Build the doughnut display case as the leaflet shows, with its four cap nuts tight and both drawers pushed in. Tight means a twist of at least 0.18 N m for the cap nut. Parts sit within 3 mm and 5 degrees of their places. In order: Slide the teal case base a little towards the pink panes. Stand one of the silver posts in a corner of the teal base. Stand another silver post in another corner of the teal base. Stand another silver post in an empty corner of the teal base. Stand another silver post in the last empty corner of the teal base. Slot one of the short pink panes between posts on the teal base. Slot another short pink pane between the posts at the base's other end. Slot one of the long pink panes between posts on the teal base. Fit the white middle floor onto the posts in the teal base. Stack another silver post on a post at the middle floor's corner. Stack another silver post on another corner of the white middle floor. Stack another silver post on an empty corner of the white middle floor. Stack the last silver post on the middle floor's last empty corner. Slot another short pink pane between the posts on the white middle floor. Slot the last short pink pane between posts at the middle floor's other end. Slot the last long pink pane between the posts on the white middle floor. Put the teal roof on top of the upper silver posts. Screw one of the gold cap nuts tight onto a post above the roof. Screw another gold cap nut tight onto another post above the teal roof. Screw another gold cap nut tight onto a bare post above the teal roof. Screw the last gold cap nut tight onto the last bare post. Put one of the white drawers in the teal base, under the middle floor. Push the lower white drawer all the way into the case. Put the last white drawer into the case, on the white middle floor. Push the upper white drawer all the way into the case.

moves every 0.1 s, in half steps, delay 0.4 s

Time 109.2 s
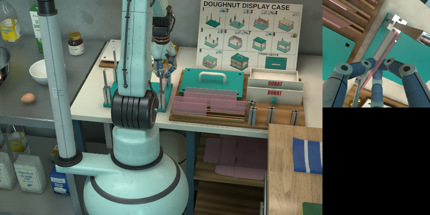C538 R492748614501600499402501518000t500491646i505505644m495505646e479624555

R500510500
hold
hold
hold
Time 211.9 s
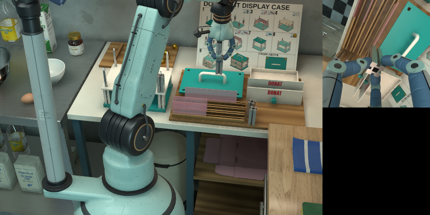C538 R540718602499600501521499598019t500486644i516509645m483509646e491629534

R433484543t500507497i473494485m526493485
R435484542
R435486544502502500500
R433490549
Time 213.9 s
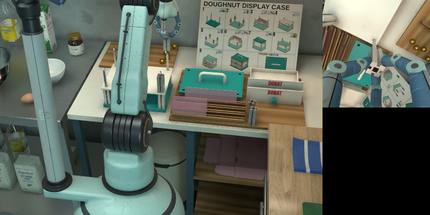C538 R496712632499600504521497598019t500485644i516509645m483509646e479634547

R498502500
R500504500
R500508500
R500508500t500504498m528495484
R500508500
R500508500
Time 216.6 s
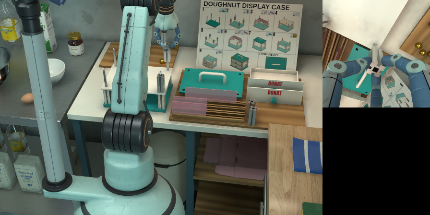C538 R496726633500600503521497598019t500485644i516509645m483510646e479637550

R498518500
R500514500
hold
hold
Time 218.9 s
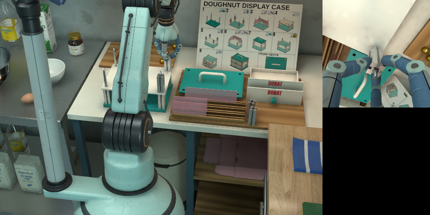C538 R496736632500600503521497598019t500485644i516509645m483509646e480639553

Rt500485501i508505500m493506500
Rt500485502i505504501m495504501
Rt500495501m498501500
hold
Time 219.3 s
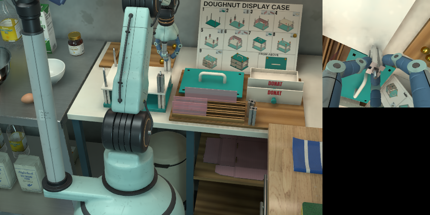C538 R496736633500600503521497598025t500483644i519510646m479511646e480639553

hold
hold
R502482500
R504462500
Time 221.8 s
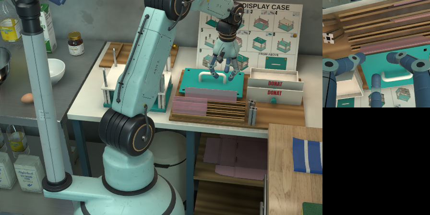C538 R552736594499600501433499574041t500471647i525514647m475514647e501634536

R544546469500478498500
R525556482500488498500
R510560493
R502550498
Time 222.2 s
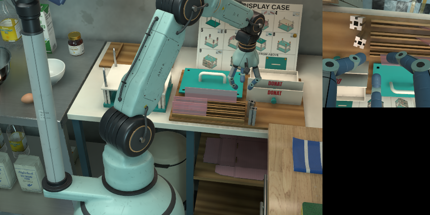C538 R568740584499600500416499555040t500472647i525514647m476514647e509637535

R498536500
R498518500
hold
R500500500
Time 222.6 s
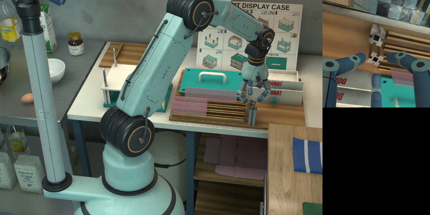C538 R572752580499600500412500548040t500472647i525514647m476514647e514642537

Rt500506500i494497500m505497500
Rt500512500i489494500m510494500
Rt500512500i489494500m511494500
Rt500502499i496498498m503498498
Rt500506496i490494493m509494494
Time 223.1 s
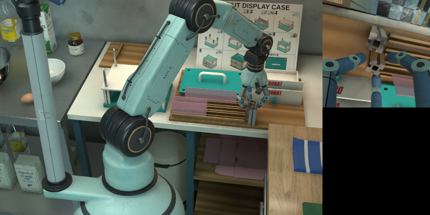C538 R572756580500600500412500548040t500472647i525514647m476514647e515643538

Rt500512493i482490488m517490489
Rt500515492i479489488m521489488
Ri480490489
hold
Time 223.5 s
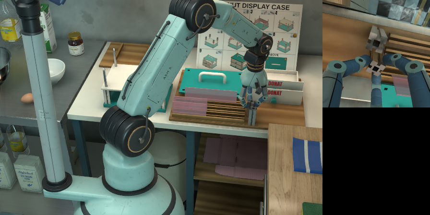C538 R572756580500600500412500548026t500480647i518510647m481511647e515643538

Rt500510495
Ri480491489
hold
hold
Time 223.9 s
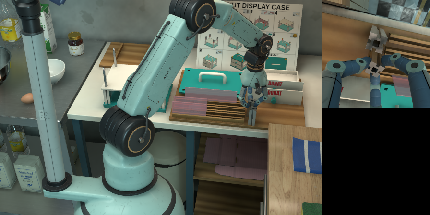C538 R572756580500600500412500548019t500484644i517508645m483508645e515643538

R500482500
R500462500
R500440500
R500426500t500511495i478491488m521491488
R498420500t500512494i477490487m522490487
R494424502
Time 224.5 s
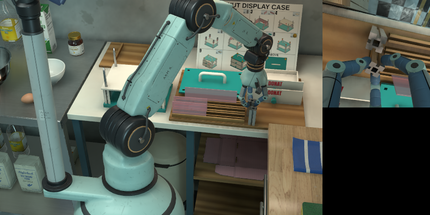C538 R572753581500600500412500548019t500484644i517508645m483508645e514641537

R483434509500498500500m523491487
R469446516498496500500
R451458523498496500500
R438468530498494502500
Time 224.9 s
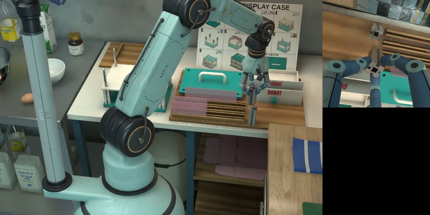C538 R572738581500600500413500548019t500484644i517508645m482508645e509636533

R432476531498494502500
R432478533500494500500
R430478533500494500500
R428478533498494502500
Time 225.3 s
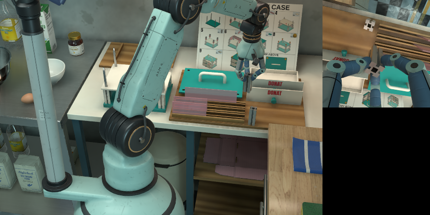C538 R564727584500600499411501546019t500484644i517508645m483508645e502631532

R430478535498494502500
R432478535498494500500
R430478535500494500500
R430478533500494502500
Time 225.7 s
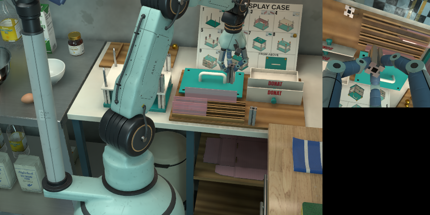C538 R548722591501600499409501542019t500484644i517508645m483508645e494628531

R428478533498494502500i477491487m523492487
R428478535498494502500
R430478535500494502500
R430478533500494500500
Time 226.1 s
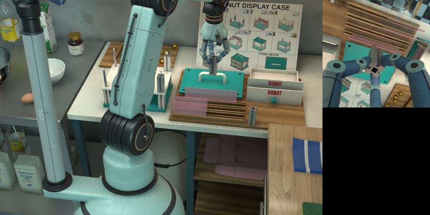C538 R533717599501600498407501538019t500484644i517508645m483508645e487626531

R428482533498494500500
R428486533
R428492533500496502500
R428496533500494502500
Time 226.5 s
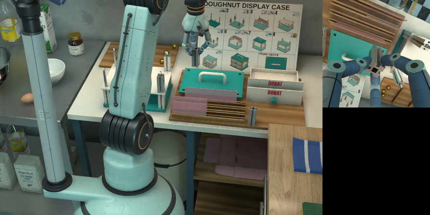C538 R518712606500600497406501534019t500485644i517508645m483508645e482626532

R428500533498494502500
R426502533498494502500t500510495i476492486m524492486
R426504535500496500500
R426504533500496500500
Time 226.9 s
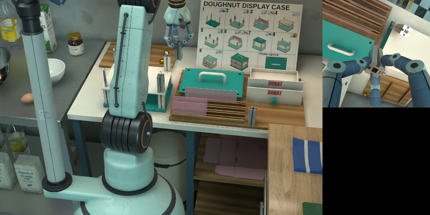C538 R502710613501600496405502530019t500485644i517508645m483508645e478626535

R426502533500494502500
R426502535500494502500
R426504535500496500500
R426504533498496500500
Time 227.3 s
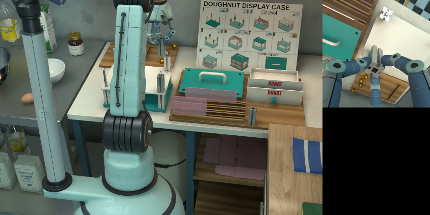C538 R486710621501600495404502526019t500485644i516508645m483508645e474629540

R428502533498496502500
R428502533500494502500
R430502533
R428504533500496500500
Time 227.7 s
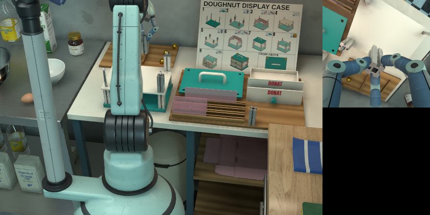C538 R470711628501600494403502523019t500485644i516508645m483508645e469633547

R434504530500496500500
R442502528500496502500
R457500521500496502500
R471502514
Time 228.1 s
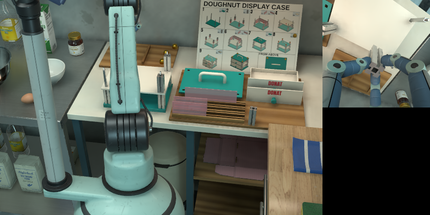C538 R454711635501600494402502519019t500485644i516508645m483508645e462640554

hold
R496500502m525493486
hold
hold
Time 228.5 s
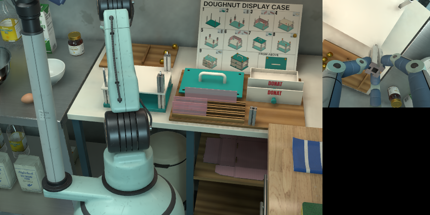C538 R443712640501600493401502516019t500485644i516508645m483508645e458645559

R502504502508500501500
R504508504516500503500
R504506502
R502502500504500502500
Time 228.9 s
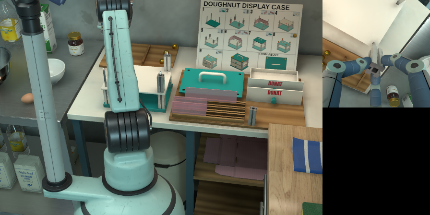C538 R442712641501600493401502516019t500485644i516508645m483508645e457646560

hold
Rt500509496i475492485
hold
hold
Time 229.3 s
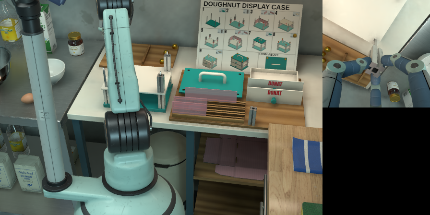C538 R443714642499600501401499516019t500485644i516508645m483508645e459642556

R498502500500500498500
R498506502
R500508500
R502508500
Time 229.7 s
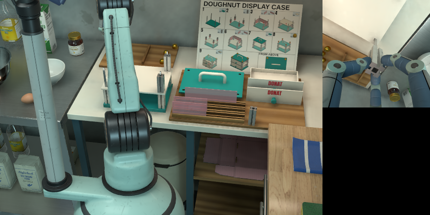C538 R443714642499600501401499516019t500485644i516508645m483508645e459642556

R502508500
R500508500
R500508500
R500510500
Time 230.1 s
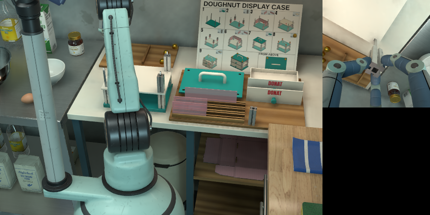C538 R442715642500600501401500516019t500485644i516508645m483508645e458642556

R500510500
R500510500
R500508500
R500508500
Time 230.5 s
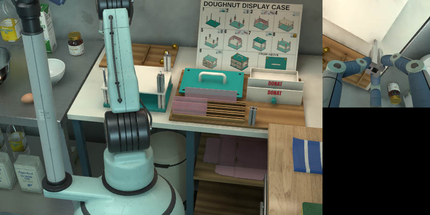C538 R442717642500600501401500516019t500485644i516508645m483508645e458642557

R500508500t500508496i474492485m526493485
hold
hold
R500500500
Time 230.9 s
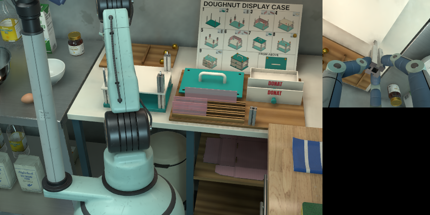C538 R442719642500600501401500516019t500485644i516508645m483508645e458643557

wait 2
R500504500
R500512500
R500520500
R500526500
R500528500
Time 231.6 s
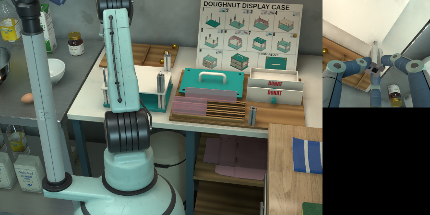C538 R442720642500600501401500516019t500485644i516508645m483508645e458643557

R500526500
R500526500
R500528498
R500524500t500507497i474493485
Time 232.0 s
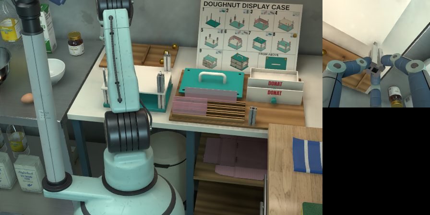C538 R442725642500600501401500516019t500485644i516508645m483508645e458644558

R500520500
R500516500
R500512500
hold
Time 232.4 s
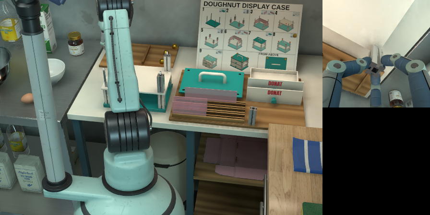C538 R442731642500600501401500516019t500485644i516508645m483508645e458645559

hold
hold
R500500500
R500502500
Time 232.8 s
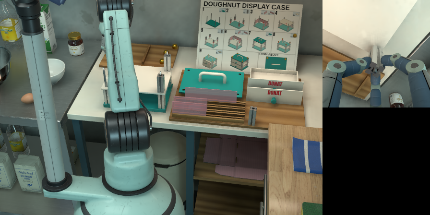C538 R442734642500600501401500516019t500485644i516508645m483508645e458645560

R500504500
R500506500
hold
R500504500
R500504500
R500506500
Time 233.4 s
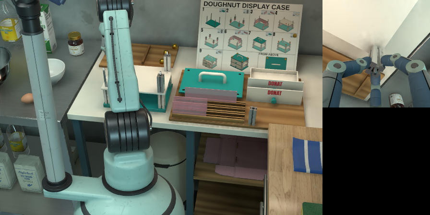C538 R442735642500600501401500516019t500485644i516508645m483508645e458646560

R500506500
R500504500
R500502500
hold
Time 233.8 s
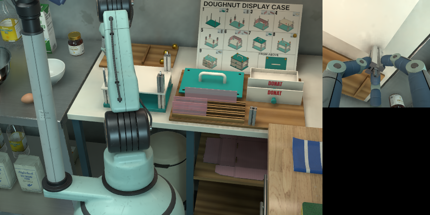C538 R442736642500600501401500516019t500485644i516508645m483508645e458646560

hold
Rt500505498i479495489m520494490
Rt500502499i493498497m507498497
Rt500499500i501500500m499501500
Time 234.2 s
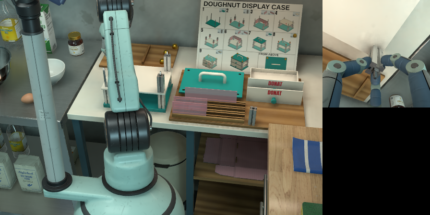C538 R442736642500600501401500516020t500484644i517509645m482508645e458646560

Rt500497500i502502500m498502500
Rt500495500i504502500m496502500
Rt500487501i508506500m492506500
Rt500485502i507506501m492506501
Rt500484503i504504501m496504501
Rt500496501
Rt500501500
Rt500503500
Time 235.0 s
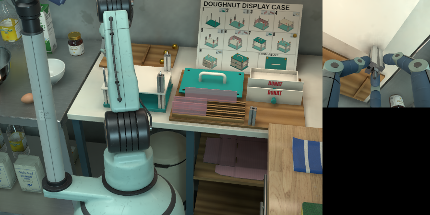C538 R442736642500600501401500516035t500476645i523512646m476512645e458646560

hold
hold
R500482500
R500460500
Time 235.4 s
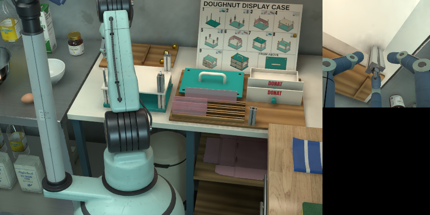C538 R443736642500600501401500516045t500469646i526515646m474515646e458646560

R506442498
R514436493
R533446482500502500500
R552468473
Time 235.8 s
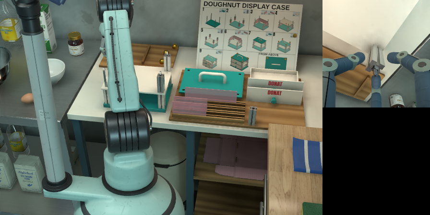C538 R443732642500600501401499516044t500470646i526515646m474515646e458645559

R568486465498502500500
R578492461498502500500
R581494459500504500500
R581496459
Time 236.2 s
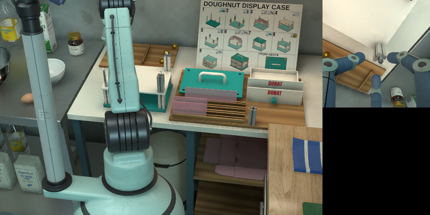C538 R449722638500600501401499517044t500470646i526515646m474515646e462639554

R579496459498502498500
R577496459498502498500
R578498461
R578498461500504498500
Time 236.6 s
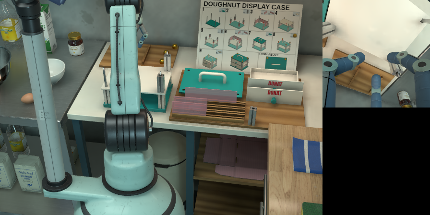C538 R466720630499600501402499519044t500470646i526515646m474515646e468632546

R577496459
R579496459498502500500
R577502459498502500500
R577508457498504498500
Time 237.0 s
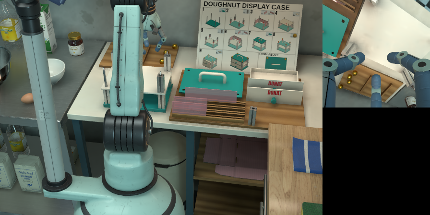C538 R483720621500600501402499521044t500470646i526515646m474515646e474628539

R575514457
R575518455500502498500
R575520457500502500500t500504499i495497499m505497499
R573520455500504500500t500501500i500499500m500501500
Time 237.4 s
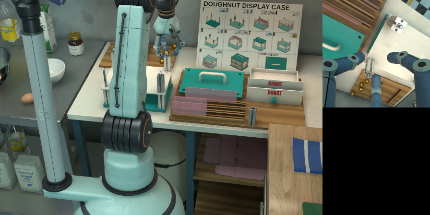C538 R500720612499600500403499523044t500470646i526515646m474515646e478626534

R573522457i501500500m500500501
R573520457500502498500i502501501m499501501
R575522457500502498500
R575522455498504498500
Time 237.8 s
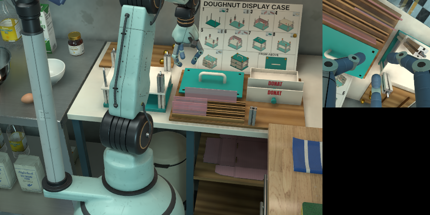C538 R517724602499600501403499525039t500472646i523513646m476514646e483625531

R575522455
R573522457500502498500i499500500
R573522457500502498500
R575524455
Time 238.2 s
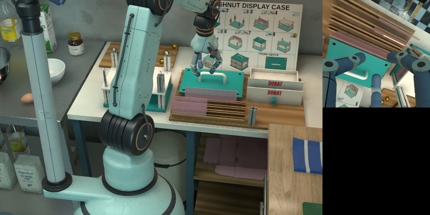C538 R533729592499600500404499527042t500471646i526514647m475515647e488626530

R575524455500504500500
R573522455t500501500i498499499m502499499
R573522455i499500500m501499500
R571524457500502498500
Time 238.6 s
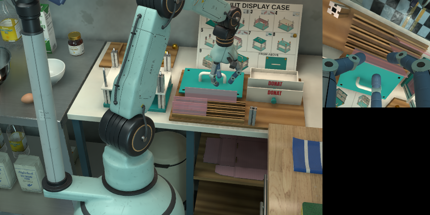C538 R549734583500600500404500528042t500471646i525514647m475515647e496628530

R558536464500504498500
R542548473
R525558484
R510560493
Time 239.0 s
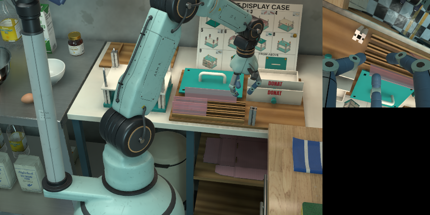C538 R565739573499600501405499530040t500472646i524514647m476514647e505632529

R502550498
R500534500
R500518500
hold
